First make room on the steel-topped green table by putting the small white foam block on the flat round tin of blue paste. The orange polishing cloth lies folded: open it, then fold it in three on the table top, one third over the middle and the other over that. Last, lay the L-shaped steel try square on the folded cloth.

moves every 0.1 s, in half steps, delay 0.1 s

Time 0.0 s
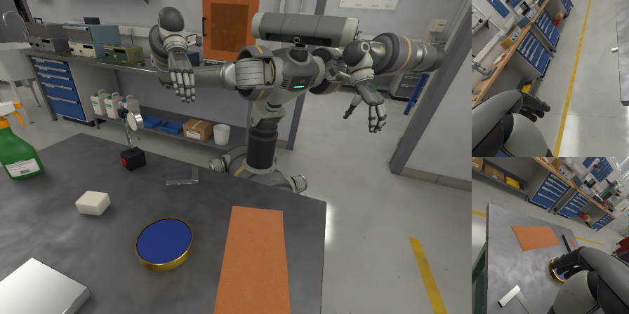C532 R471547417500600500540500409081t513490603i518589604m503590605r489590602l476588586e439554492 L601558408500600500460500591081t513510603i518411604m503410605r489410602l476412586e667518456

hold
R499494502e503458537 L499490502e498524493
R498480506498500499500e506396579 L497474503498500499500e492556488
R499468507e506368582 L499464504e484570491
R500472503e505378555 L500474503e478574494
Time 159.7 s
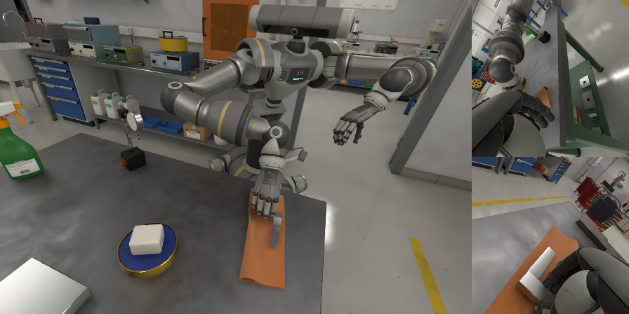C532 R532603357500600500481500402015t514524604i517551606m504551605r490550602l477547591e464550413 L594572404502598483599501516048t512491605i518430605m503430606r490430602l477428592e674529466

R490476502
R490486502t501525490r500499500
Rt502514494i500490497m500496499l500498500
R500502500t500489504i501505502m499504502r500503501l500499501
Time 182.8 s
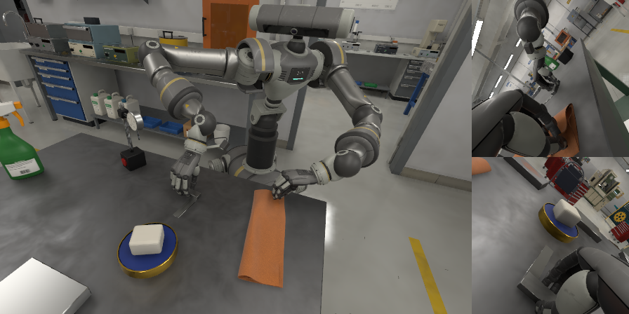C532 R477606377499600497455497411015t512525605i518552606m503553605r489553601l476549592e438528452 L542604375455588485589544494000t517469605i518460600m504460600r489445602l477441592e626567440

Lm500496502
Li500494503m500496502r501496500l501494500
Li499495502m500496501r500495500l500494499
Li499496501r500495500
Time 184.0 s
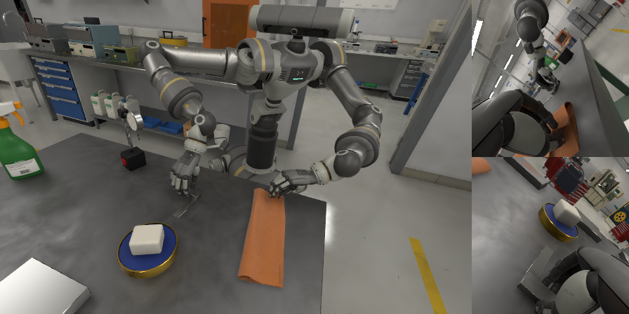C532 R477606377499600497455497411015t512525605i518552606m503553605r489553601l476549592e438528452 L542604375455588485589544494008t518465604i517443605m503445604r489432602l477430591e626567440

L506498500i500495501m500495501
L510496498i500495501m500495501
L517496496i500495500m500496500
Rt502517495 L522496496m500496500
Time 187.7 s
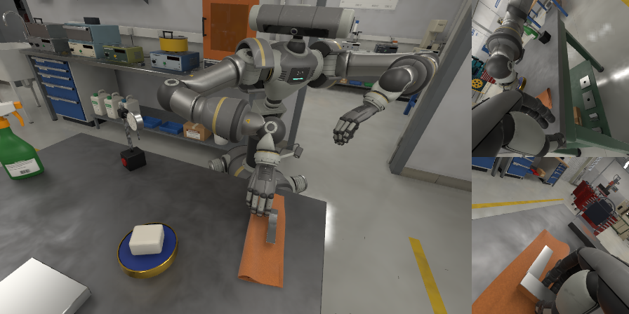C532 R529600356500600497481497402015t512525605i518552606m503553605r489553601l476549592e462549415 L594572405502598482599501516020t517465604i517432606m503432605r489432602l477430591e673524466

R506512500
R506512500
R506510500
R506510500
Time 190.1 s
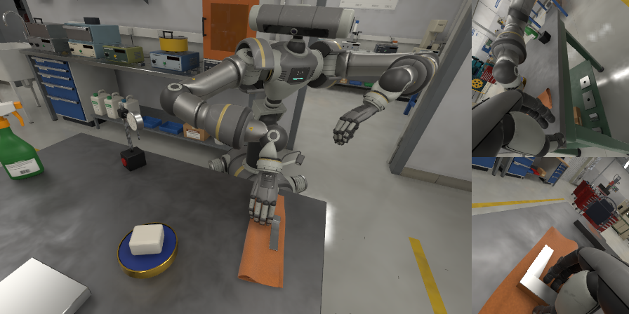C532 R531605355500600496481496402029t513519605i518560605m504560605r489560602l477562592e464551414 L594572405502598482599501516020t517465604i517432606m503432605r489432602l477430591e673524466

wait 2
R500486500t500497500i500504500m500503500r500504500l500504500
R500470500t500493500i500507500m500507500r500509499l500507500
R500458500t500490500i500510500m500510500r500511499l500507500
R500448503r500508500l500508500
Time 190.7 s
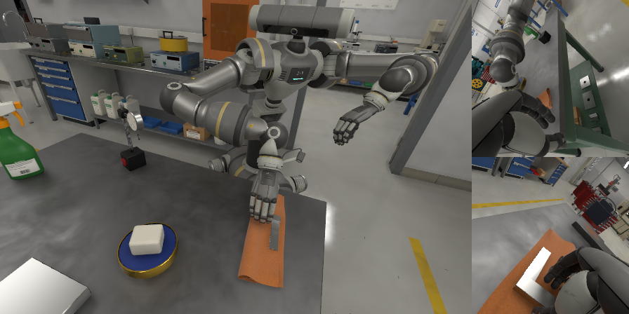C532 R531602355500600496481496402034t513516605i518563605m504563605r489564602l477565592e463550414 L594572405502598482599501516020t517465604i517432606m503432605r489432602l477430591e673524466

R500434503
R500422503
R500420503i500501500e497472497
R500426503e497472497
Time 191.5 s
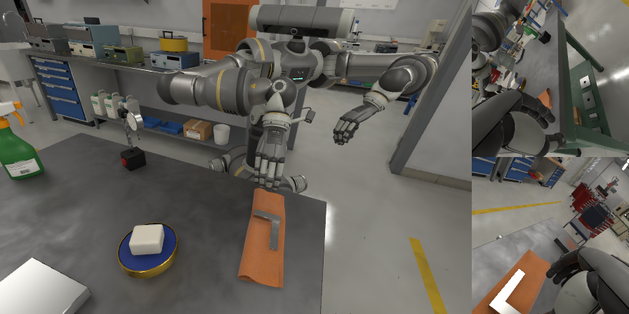C532 R531575356500600496481496402050t513508605i518571605m504570605r489572602l477573592e463542413 L594572405502598482599501516020t517465604i517432606m503432605r489432602l477430591e673524466

hold
hold
hold
hold
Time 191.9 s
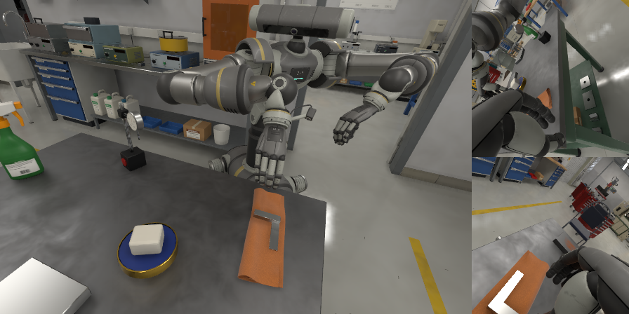C532 R531574356500600496481497402050t513508605i518571605m504570605r489572602l477573592e463542413 L594572405502598482599501516020t517465604i517432606m503432605r489432602l477430591e673524466

hold
hold
hold
hold
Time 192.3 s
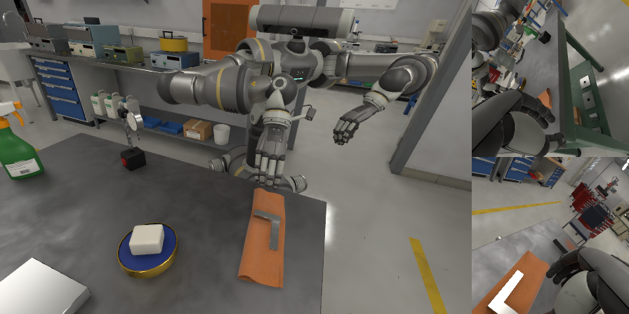C532 R531574356500600496481496402050t513508605i518571605m504570605r489572602l477573592e463542413 L594572405502598482599501516020t517465604i517432606m503432605r489432602l477430591e673524466

done
